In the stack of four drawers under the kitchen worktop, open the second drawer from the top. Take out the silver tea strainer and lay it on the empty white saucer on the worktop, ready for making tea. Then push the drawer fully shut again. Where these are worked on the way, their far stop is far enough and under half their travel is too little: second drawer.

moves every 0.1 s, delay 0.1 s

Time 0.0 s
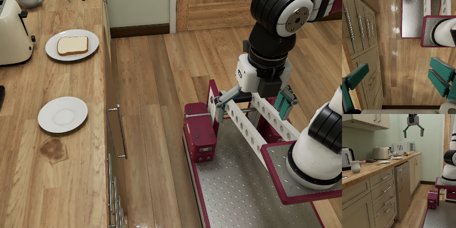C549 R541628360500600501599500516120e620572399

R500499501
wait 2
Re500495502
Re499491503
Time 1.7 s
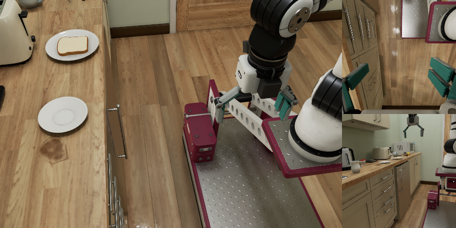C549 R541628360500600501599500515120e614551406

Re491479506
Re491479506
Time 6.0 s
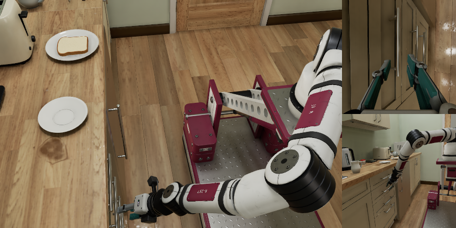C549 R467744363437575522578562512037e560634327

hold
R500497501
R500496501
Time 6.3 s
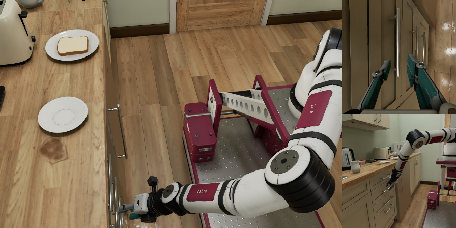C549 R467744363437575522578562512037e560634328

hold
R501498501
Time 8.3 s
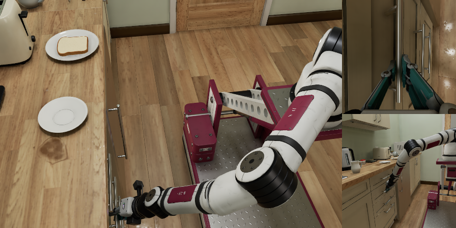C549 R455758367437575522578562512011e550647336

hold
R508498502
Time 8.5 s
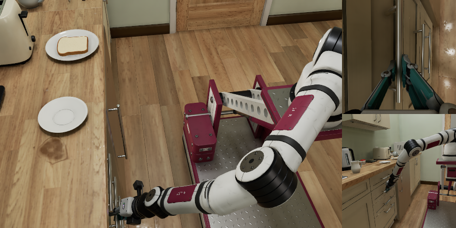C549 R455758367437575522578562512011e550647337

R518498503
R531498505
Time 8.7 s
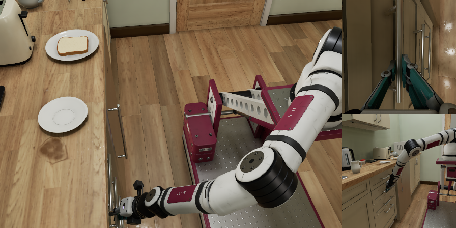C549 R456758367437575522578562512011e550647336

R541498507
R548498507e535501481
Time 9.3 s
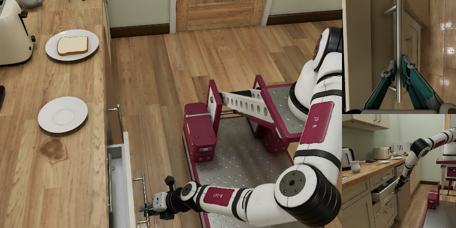C549 R483758372437575521577562512011e571648325

R555498508
R554498508
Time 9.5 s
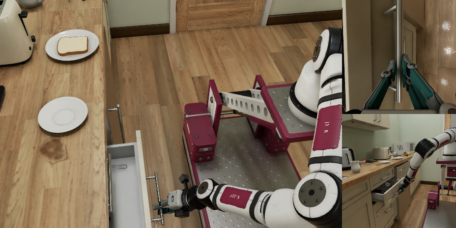C549 R494758374437575521578562512011e580649322

R554499508
R553499508
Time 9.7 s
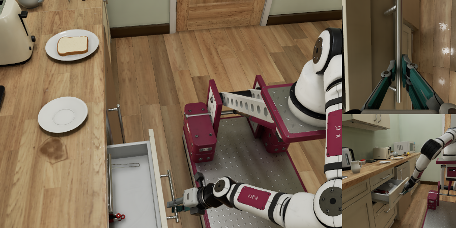C549 R506758376437575521577562512011e590651320

R554499509
R553499508
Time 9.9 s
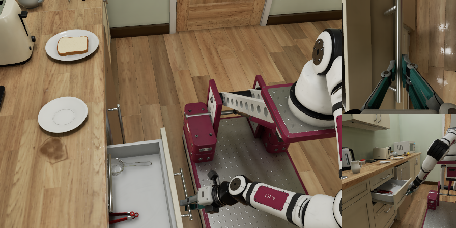C549 R518758377437575521577562512011e600652319

R553498508
R554498508
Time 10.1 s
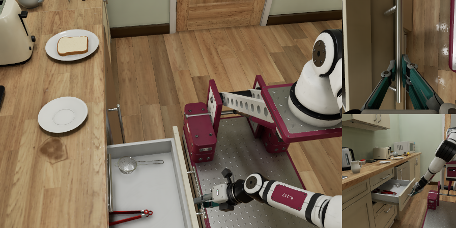C549 R529758379437575521577562512011e611653319

R553498508
R554498508
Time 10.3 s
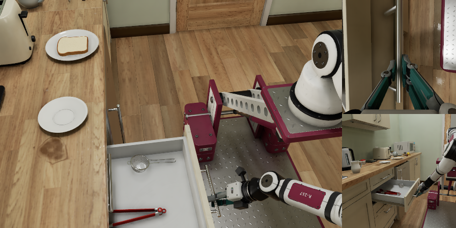C549 R541758381437575521577562512011e622653320

R552498508
R548498508
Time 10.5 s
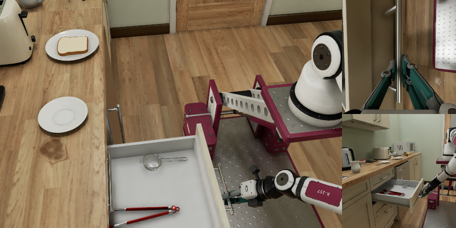C549 R552758383437575521577562512011e634653323

R540498507
R528498505
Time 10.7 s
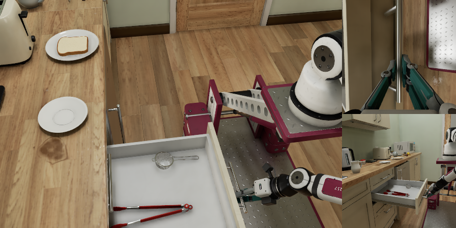C549 R563758385437575521577562512011e646652327

R518498504501500499519
R509498503
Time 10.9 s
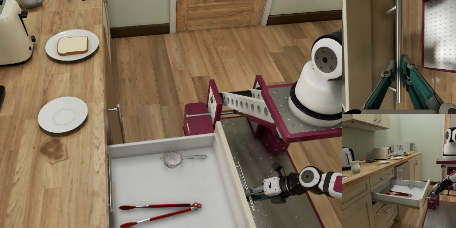C549 R569758386437575521577562512011e653651330

hold
hold
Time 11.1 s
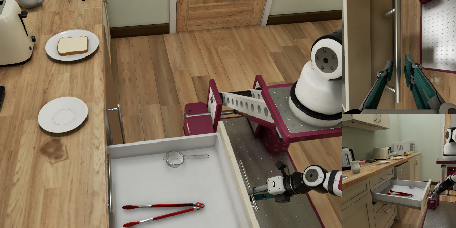C549 R572758387437575522578562512030e655650331

hold
hold
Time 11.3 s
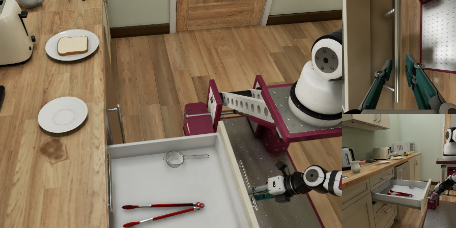C549 R572758387437575522578562512030e655650331

hold
hold
R499499499
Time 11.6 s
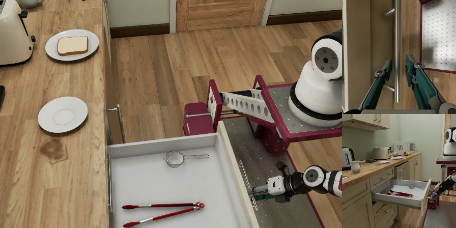C549 R572758386437575522578562512030e655650331

hold
hold
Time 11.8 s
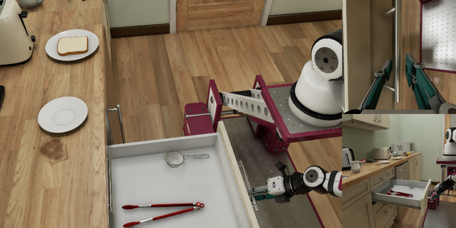C549 R572758386437575522578562512030e655650331

hold
R505493499500500500505
R510485497
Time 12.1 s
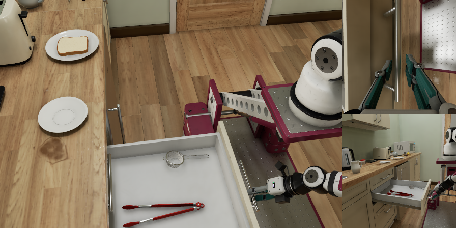C549 R572758386437575522578561512030e655650331

R513473495500503501500
R513462495501507501500
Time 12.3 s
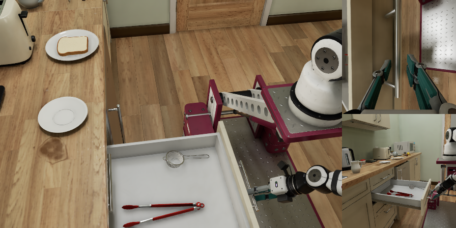C549 R574755386437575522578561512035e657647331

R504452497502514501500
R491447500503521502500
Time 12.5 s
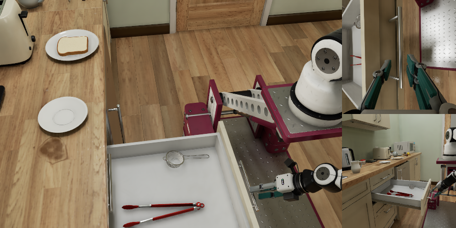C549 R577748384438574525578562509035e660637331

R477448503501526502503
R466456505498527502500
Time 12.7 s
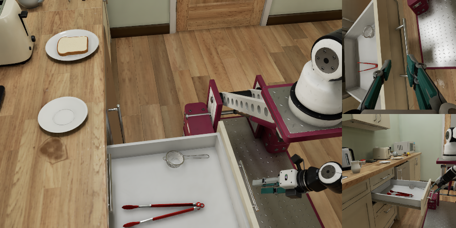C549 R575737384442573535578563499035e656625328

R455473505494525503496
R448489505491522503500
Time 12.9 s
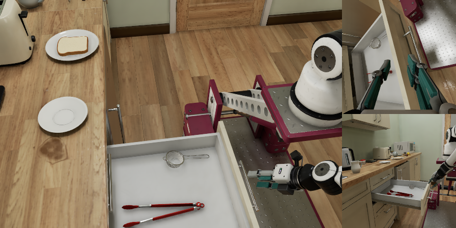C549 R569727385449573545575563482038e642613323

R447499508489519502500
R449503511487517502500e395482506
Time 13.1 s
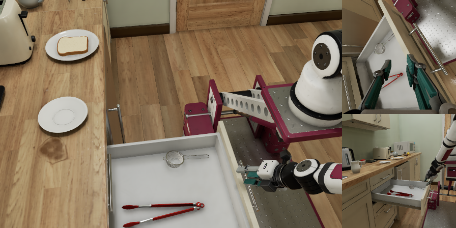C549 R558725385456575549570563465034e622608318

R456505515485516502500e401483518
R465505520483515501500e401481531
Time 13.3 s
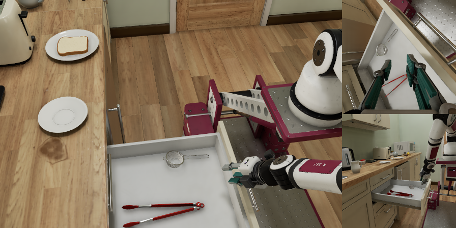C549 R547725387461579547563560451034e599604319

R473504525482514500500e405481542
R479503529482513499500e413485552
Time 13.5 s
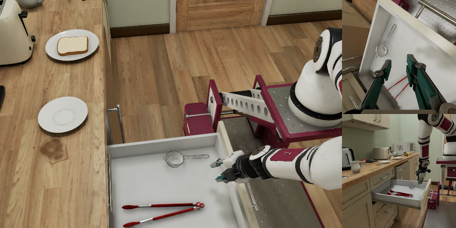C549 R538727391466585541556553437034e578600324

R485504532481513499500e417487562
R489503536481513498500e424490572
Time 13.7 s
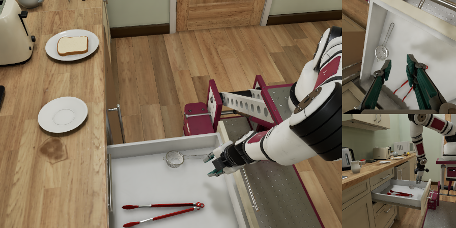C549 R533728397471590533550544425034e559597334

R491506538480512498500e431498579
R491510544478513498500
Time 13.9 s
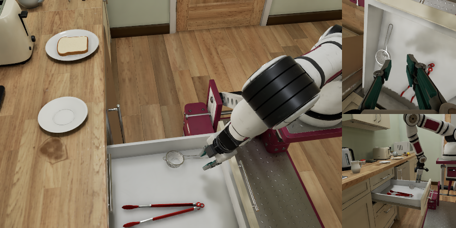C549 R531729405475594523543532415034e542595349

R492516543480513498500e448516585
R491521539484511499500e464526569
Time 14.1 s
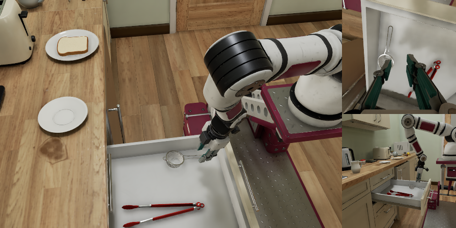C549 R528732413478597510534517408034e527596368

R494522528490507499500
R495517519495505499500
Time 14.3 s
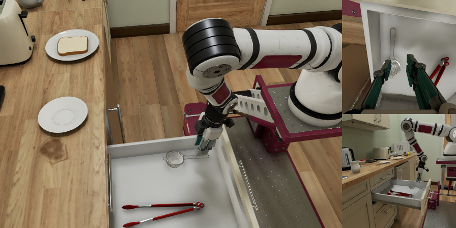C549 R526737422480598500526505404034e518601383

R497510509498502499500
R499504504
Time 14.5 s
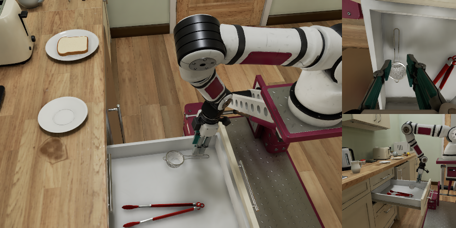C549 R525741426480598496522501403034e515605391

hold
hold
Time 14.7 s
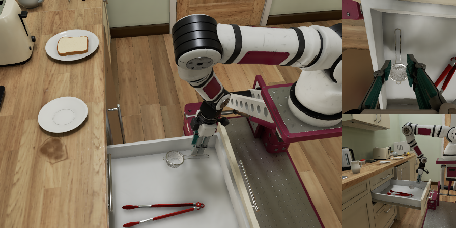C549 R524742427481598496522500402034e514606393

R501498500
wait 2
R502498500
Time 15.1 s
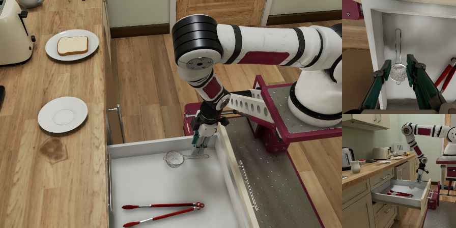C549 R524742427481598496522500402034e514606393

hold
hold
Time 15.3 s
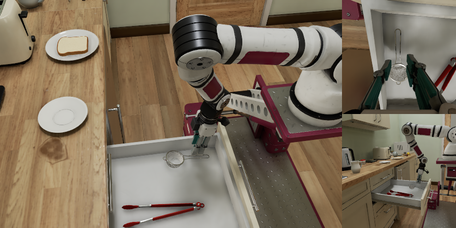C549 R525742427481598496522500402034e514606393

hold
R499505500
R497512500
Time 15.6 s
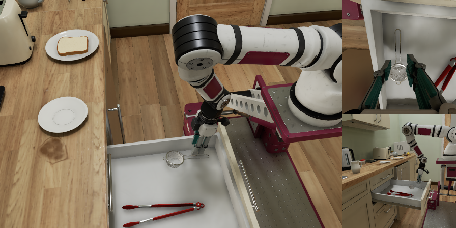C549 R525743427481598496522500402034e514606393

R496519500
R494524499
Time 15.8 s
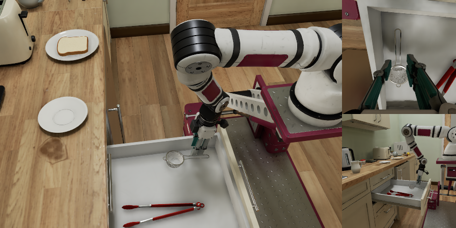C549 R524746427481598496522500402034e514609393

R495524499
R496521500
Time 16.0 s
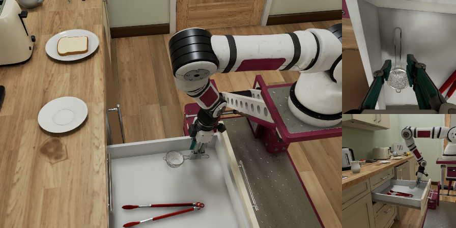C549 R522752427481598496522500402034e513614393

R497516500
R498511499
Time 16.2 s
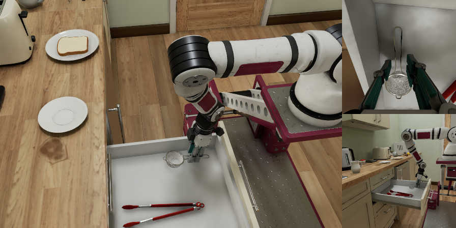C549 R521757427481598496522500402034e512619393

R499505500
hold
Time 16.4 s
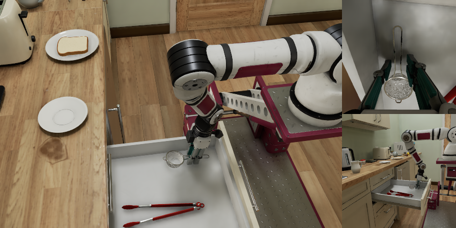C549 R521759426481598496522500402034e512621393

hold
R500498500500500500466
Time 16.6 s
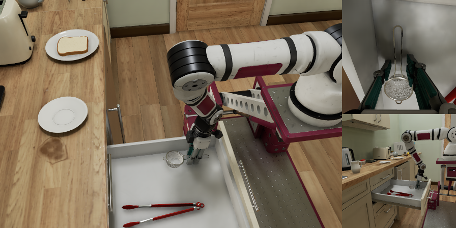C549 R521759427481598496522500402034e512622393

hold
hold
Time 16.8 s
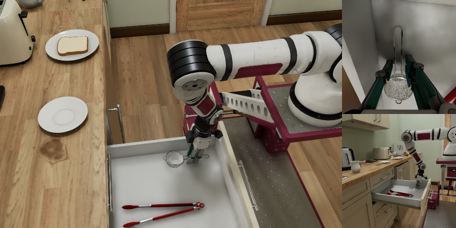C549 R521759426481598496522500402019e512622393

R501499500
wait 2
R501489500
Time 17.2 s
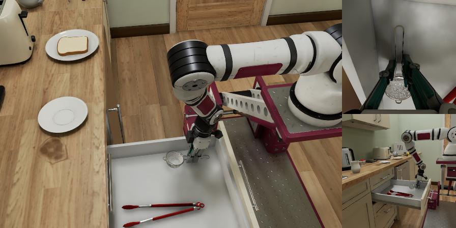C549 R521759426481598496522500402017e512622393

R501478500500499500500
R500467501
